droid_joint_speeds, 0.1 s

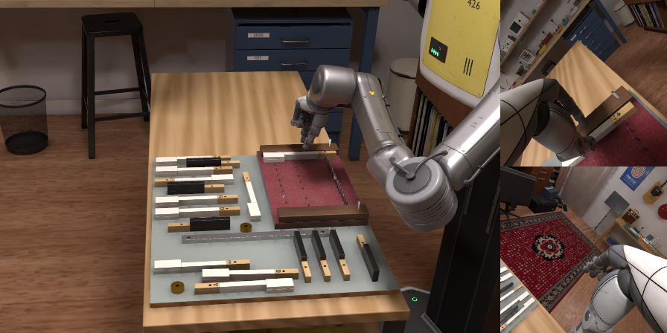R joints 77 74 -28 94 -102 101 -147, 595 -318 503, 0 0 -100, 100 0 0, 104, tips 9 -10 133, 25 112 135, 7 113 135, -11 113 131. L joints 52 22 -74 125 48 -63 -2, 389 -151 79, 16 -10 -98, 27 96 -5, 7, tips 16 -34 134, 16 -68 135, 7 -48 70, -11 -45 63. Torso joints 795. Camera 1038 1061 810, -33 -79 -51, -93 37 3

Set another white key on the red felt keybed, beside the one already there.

[-0.01, 0.00, 0.00, 0.01, 0.00, -0.01, 0.01, 0.00, 0.000, 0.000, 0.000, 0.000, 0.000, 0.000, 0.000, 0.000, 0.000, 0.000, 0.000, 0.000, 0.15, 0.22, 0.34, -0.38, 0.80, 0.11, -0.59, 0.92, 0.000, 0.000, 0.000, 0.000, 0.000, 0.000, 0.000, -0.002, -0.010, 0.000, -0.010, 0.013, 0.006]
